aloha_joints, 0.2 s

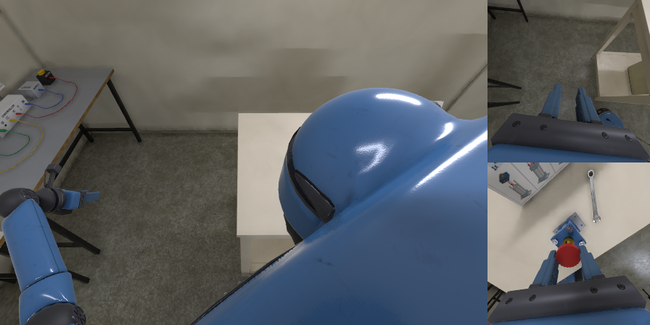R joints 95 42 67 1 -109 163, 35 -797 224, 1 0 -100, -98 -22 -1, 41. L joints -10 40 60 26 -77 132, 723 10 207, 31 -48 -82, -84 -54 0, 30. Torso joints 842. Base. Head -48 52. Camera 81 -55 876, 41 -46 -79, -74 -67 0
[-0.171, 0.704, 1.052, 0.448, -1.340, 2.306, 0.32, 1.654, 0.737, 1.167, 0.011, -1.903, 2.842, 0.44, 0.842, 0.000, 0.000, 0.000, -0.839, 0.908]

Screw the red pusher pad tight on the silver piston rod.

[-0.170, 0.705, 1.048, 0.448, -1.338, 2.305, 0.32, 1.650, 0.732, 1.171, 0.002, -1.902, 2.842, 0.61, 0.842, 0.000, 0.000, 0.000, -0.837, 0.908]
